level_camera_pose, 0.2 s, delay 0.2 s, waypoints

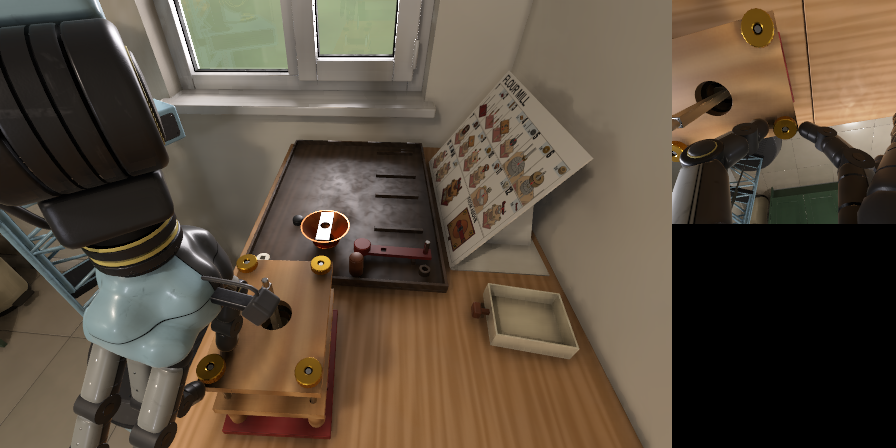R -149 342 166, -1 100 -1, -33 -1 -94, 37, tips 0 -31 175, 30 124 157, 0 29 178, -30 125 157. Camera 1364, -2 66 75, 100 3 0
R463586291499600499467499406037t500500500i500500500m500500500r500500500

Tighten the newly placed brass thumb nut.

R463585291499600499546500411037m500499500
